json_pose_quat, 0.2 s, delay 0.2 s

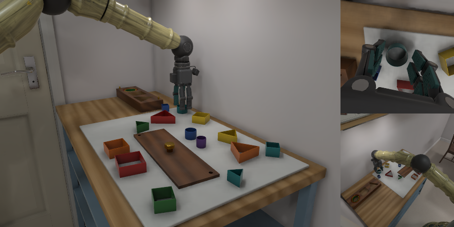R 883 -533 47, 0 0 -100, -66 -75 0, 59. Base. Camera -43 -1012 358, 82 48 -32, 50 -87 -2
{"arm": {"position": [0.883, -0.533, 0.047], "rotation": [0.000, 0.936, -0.351, 0.001], "gripper": 0.059}, "base": [0.000, 0.000, 0.000]}

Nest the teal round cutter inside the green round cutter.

{"arm": {"position": [0.883, -0.533, 0.048], "rotation": [0.001, 0.936, -0.351, 0.002], "gripper": 0.041}}
